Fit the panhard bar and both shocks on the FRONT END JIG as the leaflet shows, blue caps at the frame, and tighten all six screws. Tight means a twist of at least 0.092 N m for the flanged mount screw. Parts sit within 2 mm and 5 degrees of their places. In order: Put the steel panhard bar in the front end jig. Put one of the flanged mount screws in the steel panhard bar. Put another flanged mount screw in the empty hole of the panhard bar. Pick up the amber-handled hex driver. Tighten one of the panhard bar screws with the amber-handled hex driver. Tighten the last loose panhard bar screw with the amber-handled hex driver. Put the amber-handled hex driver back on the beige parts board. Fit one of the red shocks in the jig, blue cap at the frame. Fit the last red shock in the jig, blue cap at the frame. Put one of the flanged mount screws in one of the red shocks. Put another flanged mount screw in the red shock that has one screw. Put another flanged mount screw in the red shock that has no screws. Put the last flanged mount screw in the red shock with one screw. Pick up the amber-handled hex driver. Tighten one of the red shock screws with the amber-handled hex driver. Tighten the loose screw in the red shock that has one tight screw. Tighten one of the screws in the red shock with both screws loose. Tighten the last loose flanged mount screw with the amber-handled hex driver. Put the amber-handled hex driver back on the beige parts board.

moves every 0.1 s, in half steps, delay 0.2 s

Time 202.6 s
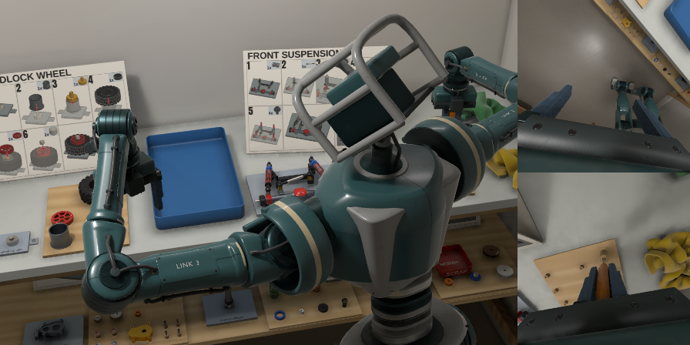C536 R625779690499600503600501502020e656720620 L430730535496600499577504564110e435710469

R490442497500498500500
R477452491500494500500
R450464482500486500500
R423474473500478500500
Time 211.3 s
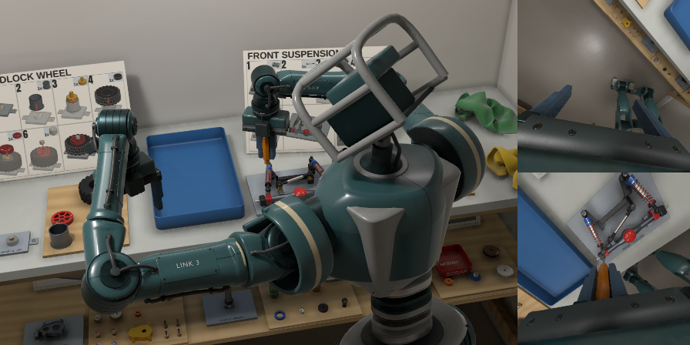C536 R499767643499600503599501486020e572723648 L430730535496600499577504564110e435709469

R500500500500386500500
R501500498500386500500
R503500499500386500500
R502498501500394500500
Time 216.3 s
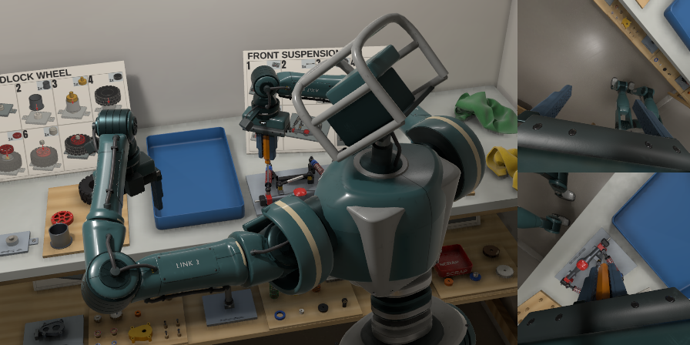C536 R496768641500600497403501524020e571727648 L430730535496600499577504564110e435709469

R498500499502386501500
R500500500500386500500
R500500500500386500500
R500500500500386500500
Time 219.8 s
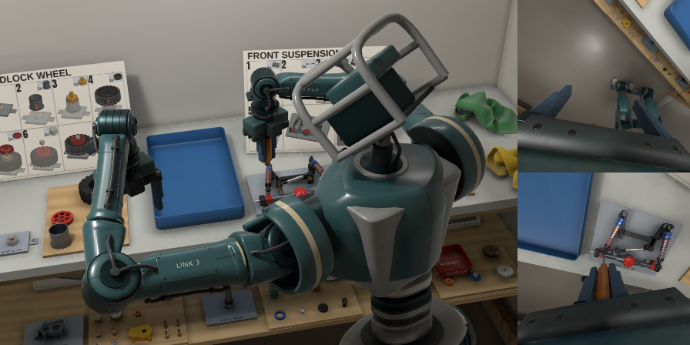C536 R497769644498600502585501553020e571724648 L430730535496600499577504564110e435709469

R497502501499614502500
R499502502499614502500
R500502500501614503500
R500502500502614501500
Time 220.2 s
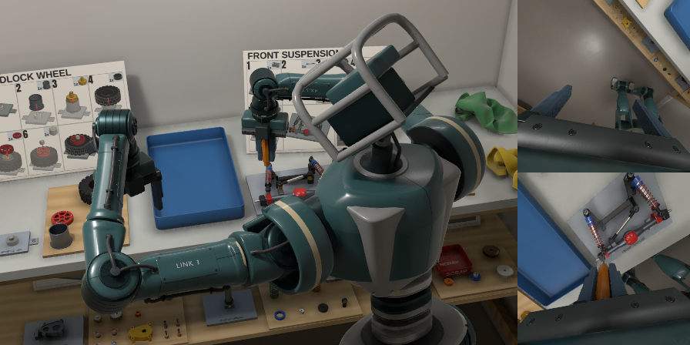C536 R499769643501600503595501470020e571725648 L430730535496600499577504564110e435709469

R499502502500614500500
R499502502499614502500
R499502502501614503500
R499502502502614501500
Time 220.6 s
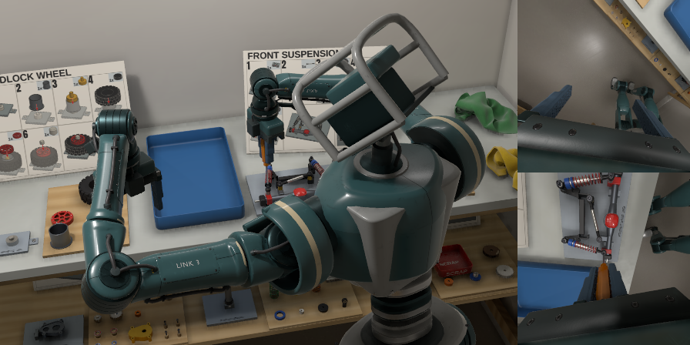C536 R499769642503600502540501408020e571726648 L430730534496600499577504564110e435709469

R499502502500616500500
R499502502502614501500
R499502502502614501500
R501502503502614501500
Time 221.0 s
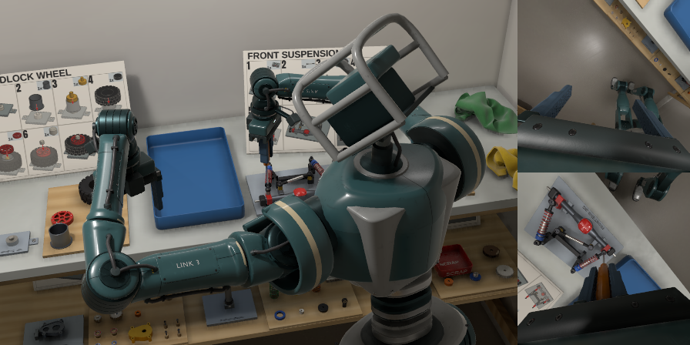C536 R498769640504600499455501411020e571727648 L430730534496600499577504564110e435709469

R501502503502614501500e502498501
R501502503502614501500
R501502503502614501500
R501502503502614501500
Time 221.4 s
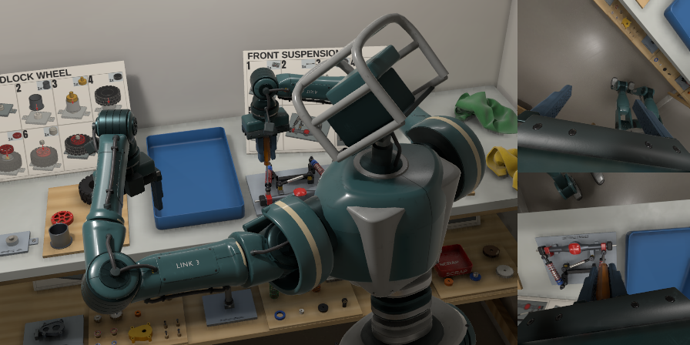C536 R497769640502600497403501476020e571727648 L430730534496600499577504564110e435709469

R502502501500614500500
R500502500500614500500
R500500500500606500500
R500496500500566500500
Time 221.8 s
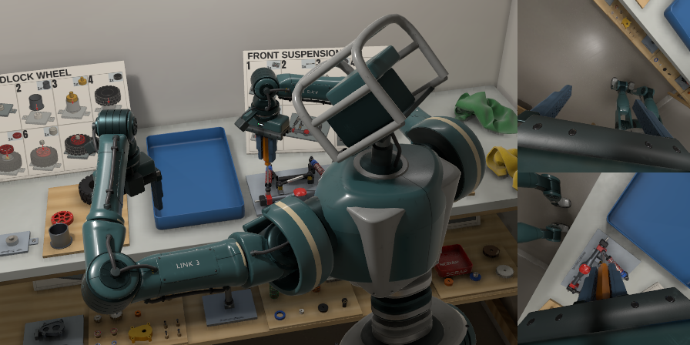C536 R495769641499600497419501558020e571728648 L430730534496600499577504564110e435709469

R500490500500516500500
R499490502500456500500
R499490502502408501500
R500498500503390499500
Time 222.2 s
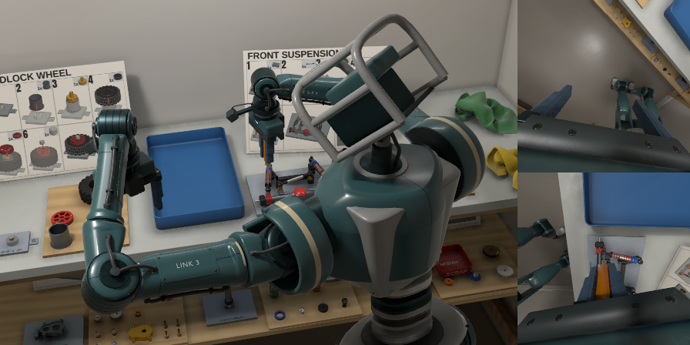C536 R495769642498600498456501590020e571729648 L430730535496600499577504564110e435709469

R500500500501386498500
R500500500500386500500
R500500500500386500500
R500500500500388500500
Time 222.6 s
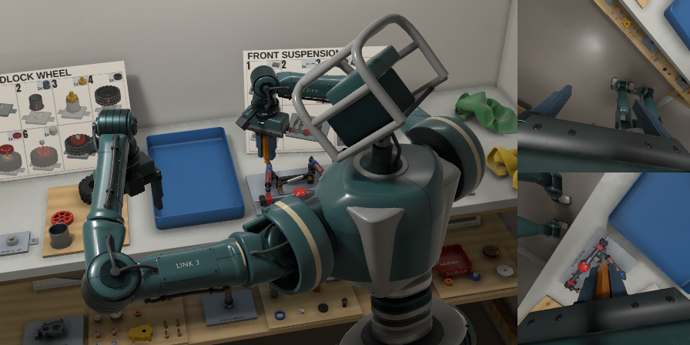C536 R496768641500600497406501534020e571727648 L430730535496600499577504564110e435709469

R498500499500386500500
R498500499500386500500
R500500500500386500500
R500500500500386500500
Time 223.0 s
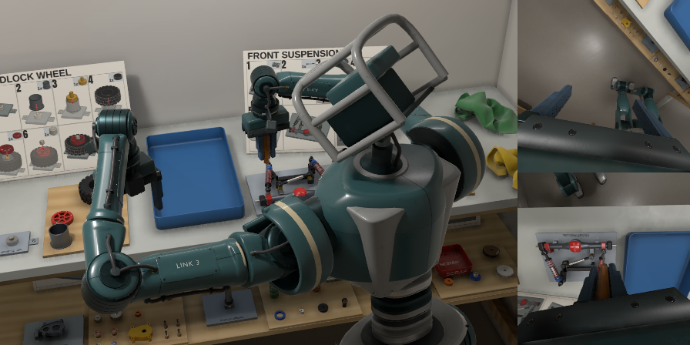C536 R497768640502600498413501451020e571726648 L430730535496600499577504564110e435709469

R500500500500388500500
R498500499500386500500
R500500500500386500500
R501500498500386500500
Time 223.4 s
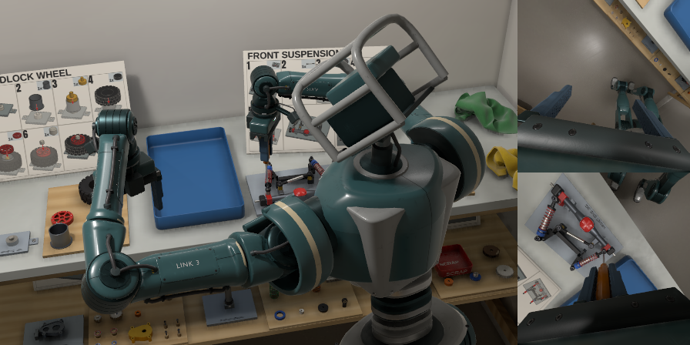C536 R498768641503600500481501402020e571725648 L430730535496600499577504564110e435709469

R501500498500386500500
R500500500500386500500
R500500500500386500500
R500498500500386500500
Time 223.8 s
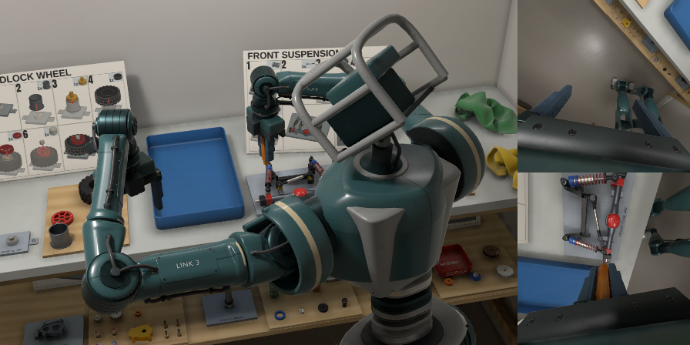C536 R499768642502600503562501422020e571725648 L430730535496600499577504564110e435709469

R501498498500386500500
R500500500500388500500
R500500500500386500500
R500500500501386498500
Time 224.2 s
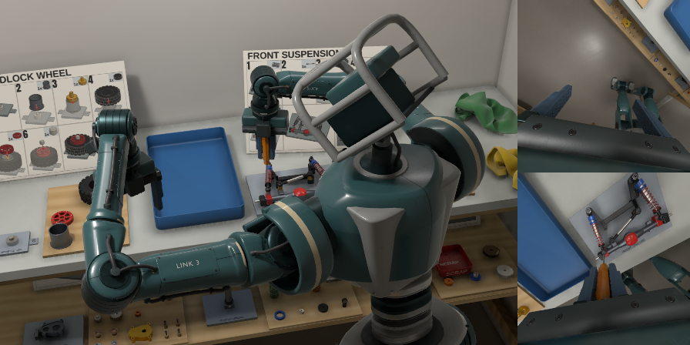C536 R498768644499600503600501497020e571724648 L430730535496600499577504564110e435709469

R500500500501386498500
R500500500500386500500
R500500500500394500500
R500500500500434500500
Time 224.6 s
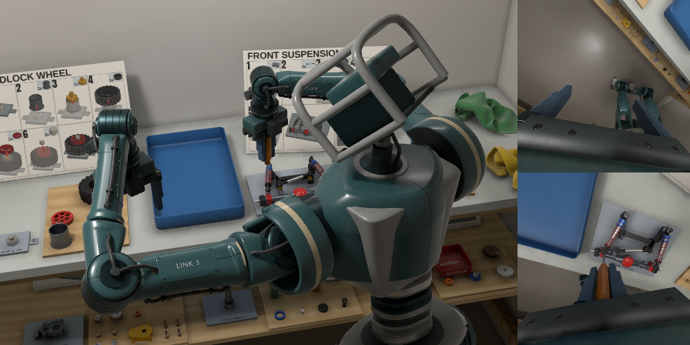C536 R497768644498600502567500574020e571724648 L430730535496600499577504564110e435709469

R500500500500476500500
hold
hold
hold
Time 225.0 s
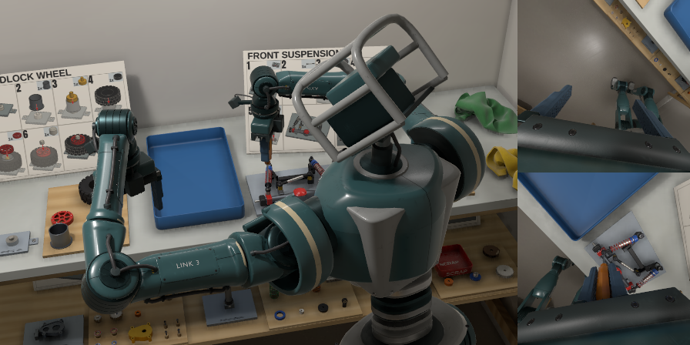C536 R496768643497600500523501597020e571723648 L430730535496600499577504564110e435709469

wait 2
R503506499
R503512499500508500500
R500510500500548500500
R500504500500590500500
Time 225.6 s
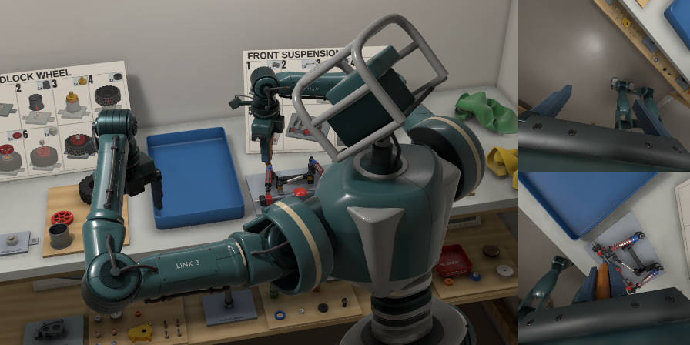C536 R496768643497600500522501597020e571724648 L430730535496600499577504564110e435709469

R500502500500610500500
R500504500500614500500
R500504500500614500500
R500504500500616500500
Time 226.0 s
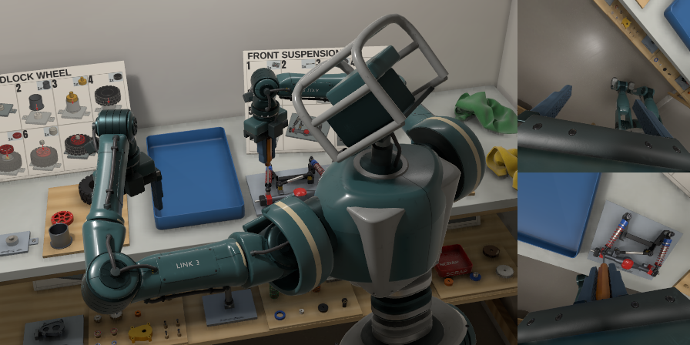C536 R497769644497600502578501562020e571724648 L430730535496600499577504564110e435709469

R500504500499616502500
R500504500499614502500
R500504500500614500500
R500504500500614500500
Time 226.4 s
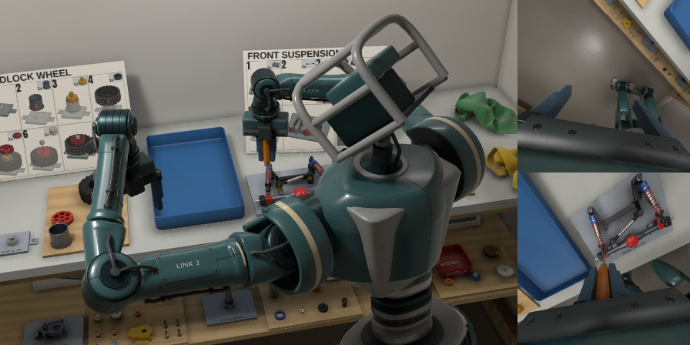C536 R499769643499600504598501480020e571725648 L430730535496600499577504564110e435709469

R500504500500614500500
R499504502500614500500
R499504502500614500500
R499504502500614500500
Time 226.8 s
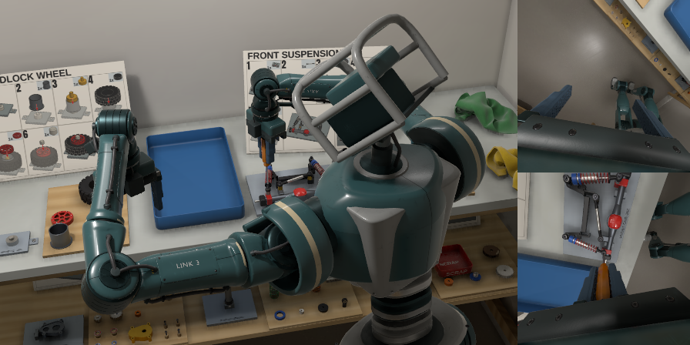C536 R499769642502600503549502413020e571726648 L430730534496600499577504564110e435709469

R501504503499614502500
R501504503499614502500
R499502502500614500500
R499502502501614498500
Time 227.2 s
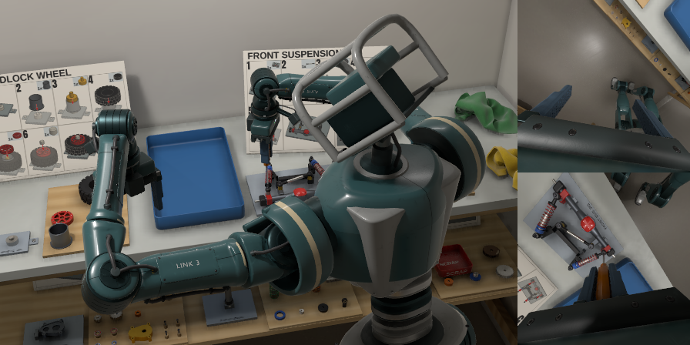C536 R498769641503600500465501406020e571727648 L430730534496600499577504564110e435709469

R500502500502616501500
R502504501502614501500
R502502501500614500500
R502502501500614500500
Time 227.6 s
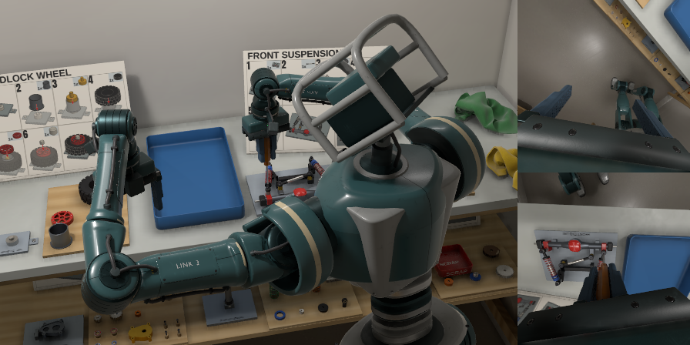C536 R497769640502600498406501466020e571728648 L430730534496600499577504564110e435709469

R502502501500614500500
R502502501500616500500
R500502500500614500500
R500502500501606498500
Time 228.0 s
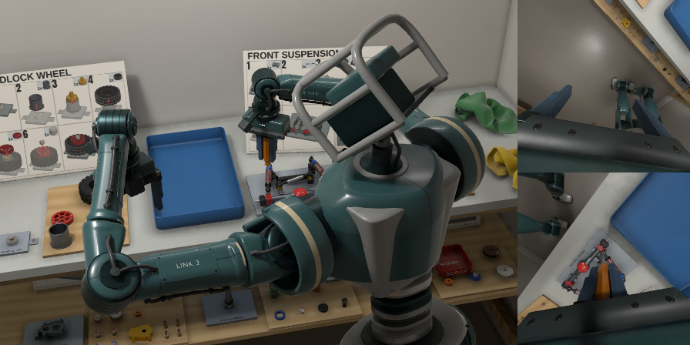C536 R496769641499600497413500549020e571729648 L430730534496600499577504564110e435709469

R500496500501566498500
R502492501500516500500
R502490501500456500500
R502492501501410498500
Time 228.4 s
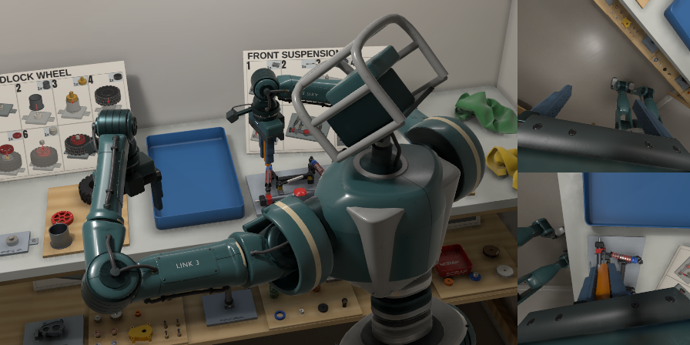C536 R495769642498600498457500590020e570730647 L430730535496600499577504564110e435709469

R500498500501390498500
R497500501500386500500
R499498502500386500500
R500500500500386500500
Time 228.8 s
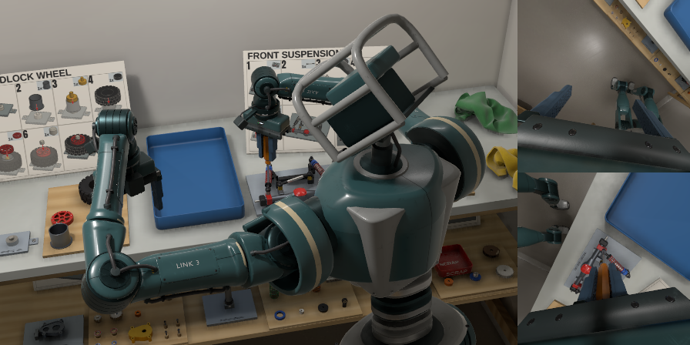C536 R496768641499600498416501554020e571729648 L430730535496600499577504564110e435709469

R500500500500386500500
R500500500500386500500
R499500502500386500500
R497500501500386500500
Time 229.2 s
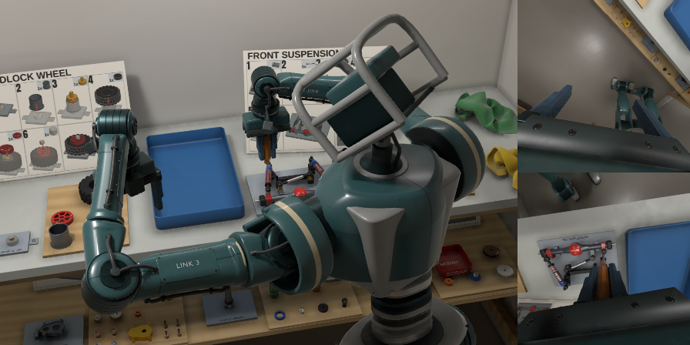C536 R497768640502600498408501461020e571728648 L430730535496600499577504564110e435709469

R498500499500386500500
R499500497500384500500
R500500500500386500500
R500500500500388500500
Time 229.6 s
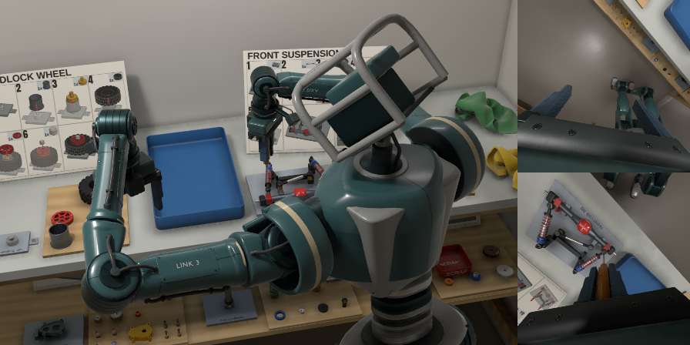C536 R498768641503600500470501404020e571727648 L430730535496600499577504564110e435709469

R500500500500386500500
R500500500500386500500
R501498498500386500500
R501498498500386500500
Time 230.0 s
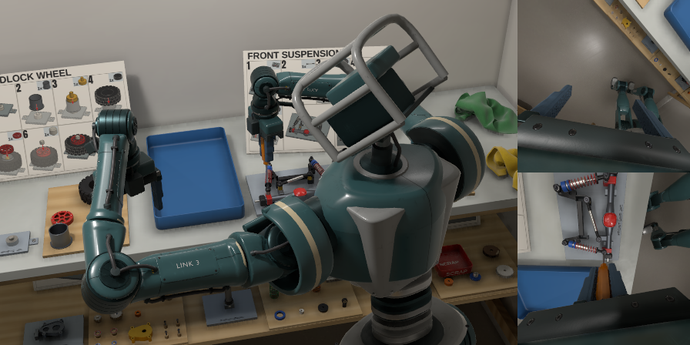C536 R499768642502600502553501415020e571726648 L430730535496600499577504564110e435709469

R501500498500386500500
R501502498500386500500
R500500500500386500500
R500498500500386500500
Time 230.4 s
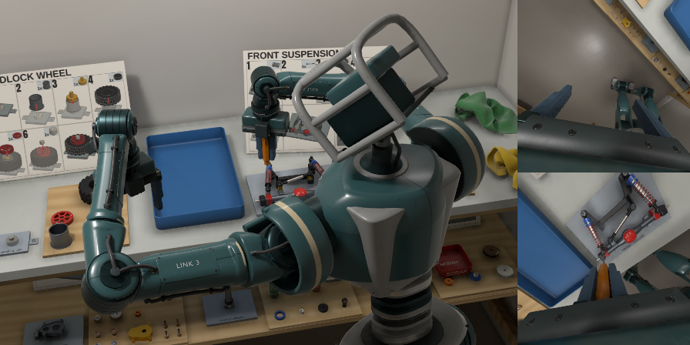C536 R499768643500600503597501475020e571725648 L430730535496600499577504564110e435709469

R500498500500386500500
R500500500501386498500
R500500500501386498500
R500500500500394500500
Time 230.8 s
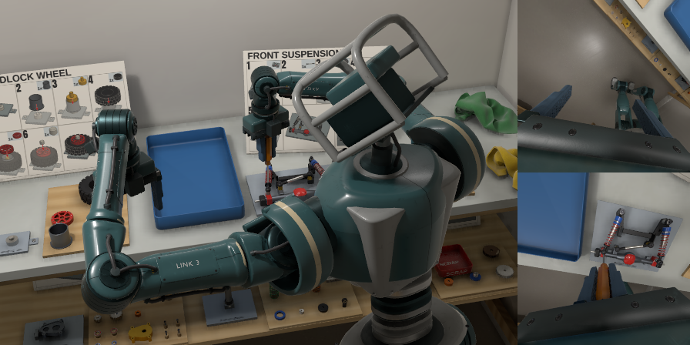C536 R497768644497600501575501566020e571724648 L430730535496600499577504564110e435709469

R500500500500434500500
R502500501500476500500
hold
R500500500
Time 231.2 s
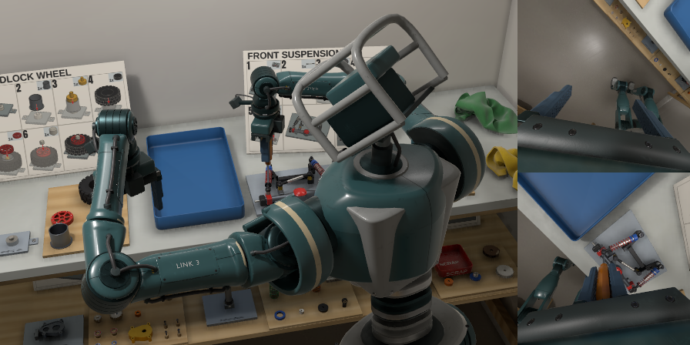C536 R496768643497600500523501597020e571724648 L430730535496600499577504564110e435709469

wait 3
R498506499
R498512499500506500500
R500510500500546500500
R500504500500590500500
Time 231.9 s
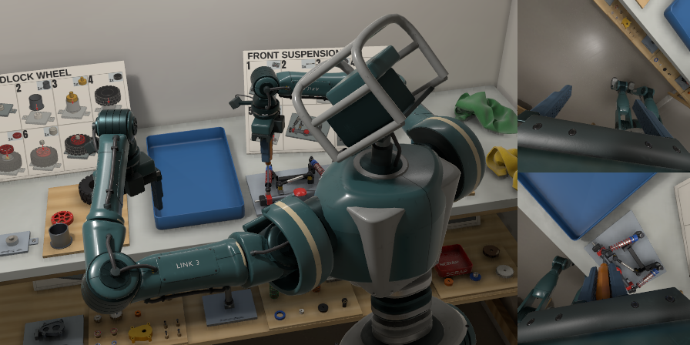C536 R496768643497600500523501597020e571724648 L430730535496600499577504564110e435709469

R500504500500612500500
R500504500499616502500
R500504500499616502500
R497504501500616500500
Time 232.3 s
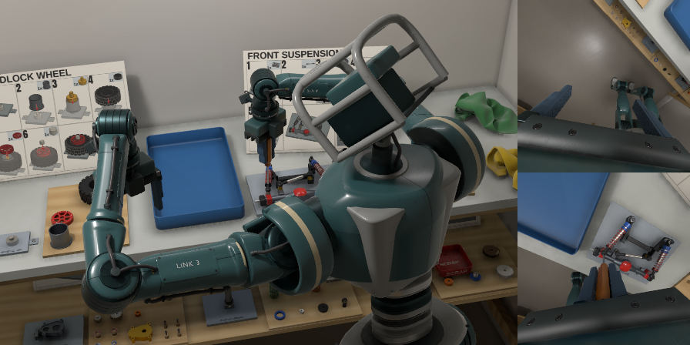C536 R497769644498600502571500570020e571725648 L430730535496600499577504564110e435709469

R497504501500616500500
R497504501499616502500
R499504502501614503500
R499504502501614503500
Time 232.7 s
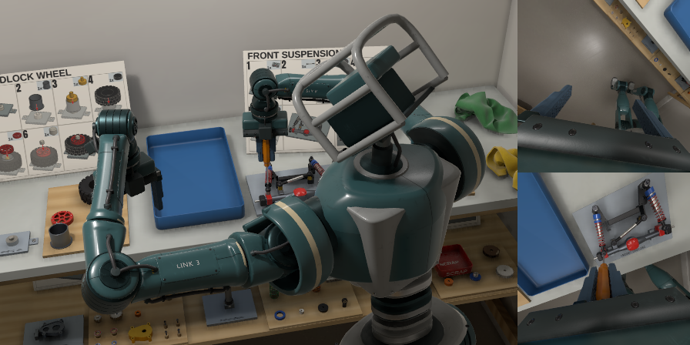C536 R498769644500600503600500491020e571726648 L430730534496600499577504564110e435709469

R497504501501616503500
R497504501499616502500
R499504502499614502500
R499504502501616503500
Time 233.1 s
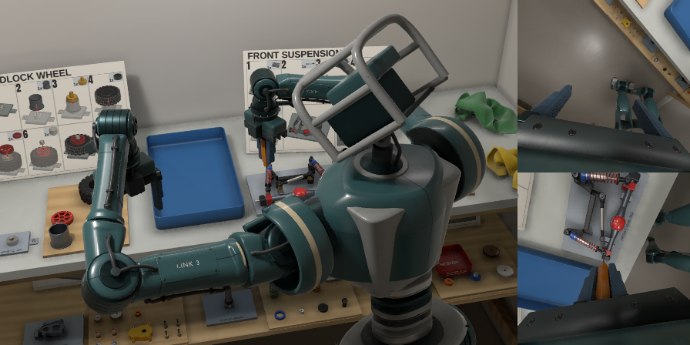C536 R499769642502600503558501419020e571726648 L430730534496600499577504564110e435709469

R499504502502616501500
R499504502502614501500
R499504502502614501500
R499502502501616503500
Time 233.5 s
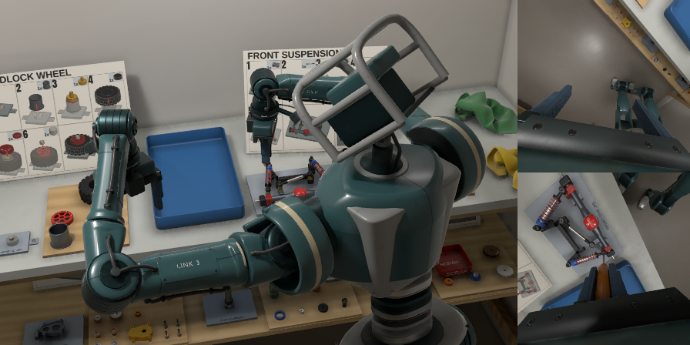C536 R498769641504600500476501403020e570727648 L430730534496600499577504564110e435709469

R501502503501616503500
R501502503502616501500
R499502502500616500500
R499502502500614500500
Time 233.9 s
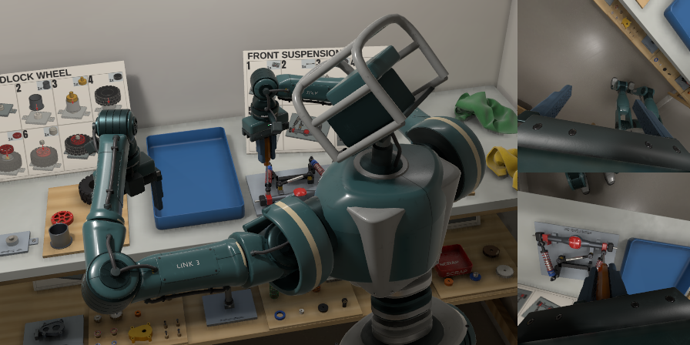C536 R497769640502600498411501455020e571729647 L430730535496600499577504564110e435709469

R500502500502614501500e505484503
R500502500502614501500
R500502500502614501500
R500500500500606500500
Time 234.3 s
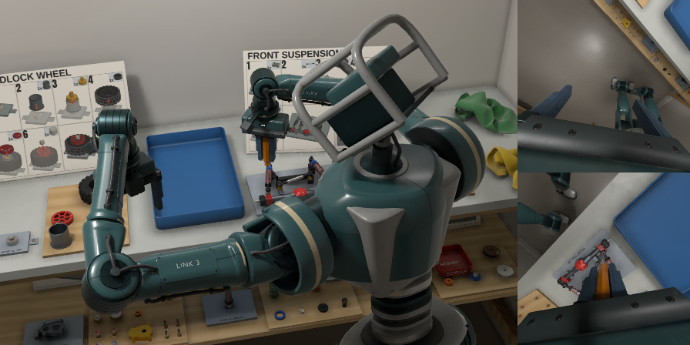C536 R496769641500600497404501529020e571728648 L430730535496600499577504564110e435709469

R500496500500566500500
R502490501500516500500
R500490500500456500500
R500492500500408500500
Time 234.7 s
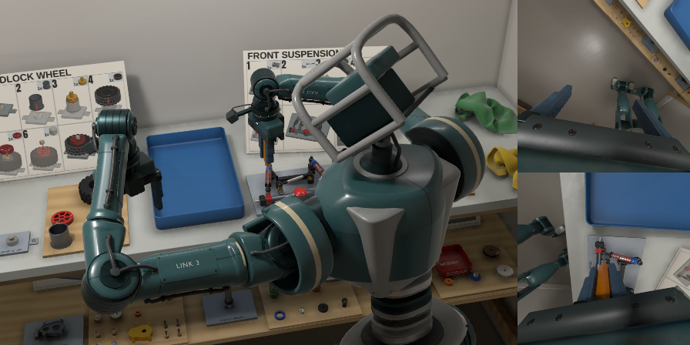C536 R495769642498600498456501590020e571728648 L430730535496600499577504564110e435709469

R500500500500390500500
R499500502500386500500
R499500502500386500500
R498500499500386500500
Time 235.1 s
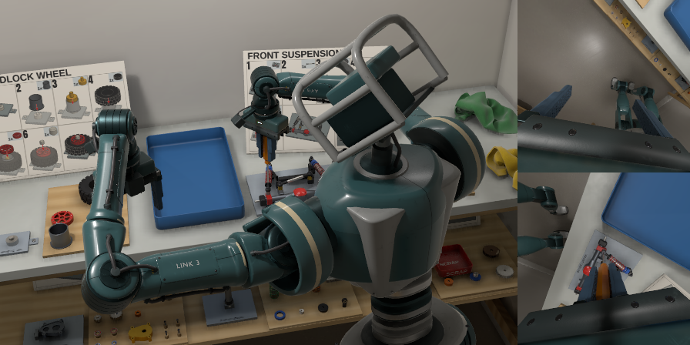C536 R495768641499600497422501562020e571727648 L430730535496600499577504564110e435709469

R498500499502386501500
R500500500502386501500
R502500501500386500500
R500500500500386500500
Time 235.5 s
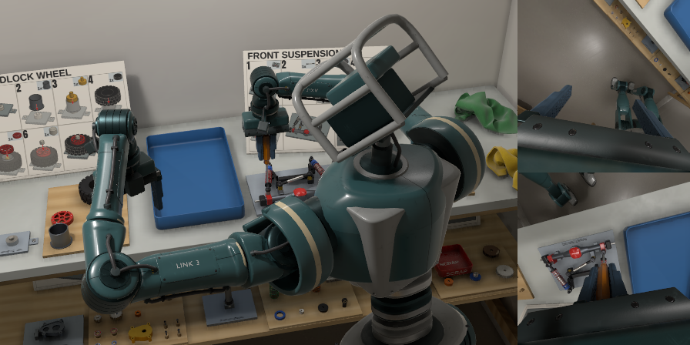C536 R496768640502600498405501470020e571726648 L430730535496600499577504564110e435709469

R497500501500386500500
R498500499501388498500
R498500499501386498500
R501498498500384500500
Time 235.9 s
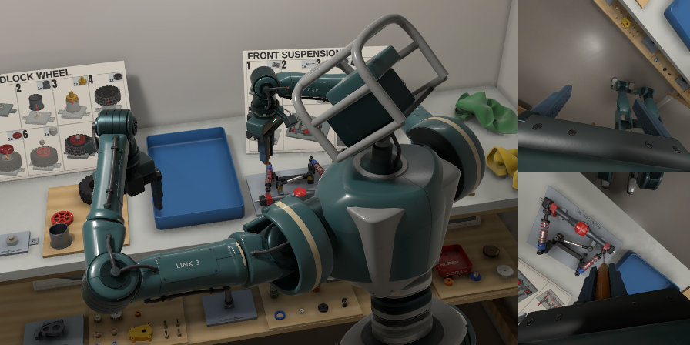C536 R498768641503600500460501408020e571725648 L430730535496600499577504564110e435709469

R501498498500386500500
R500500500500386500500
R500500500498388499500
R500500500500386500500
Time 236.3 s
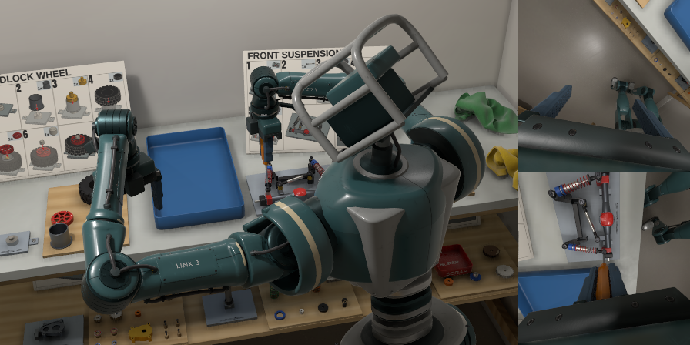C536 R499768642502600503545502410020e571725648 L430730535496600499577504564110e435709469

R500500500500386500500
R500500500501386498500
R500500500501386498500
R501500498500386500500
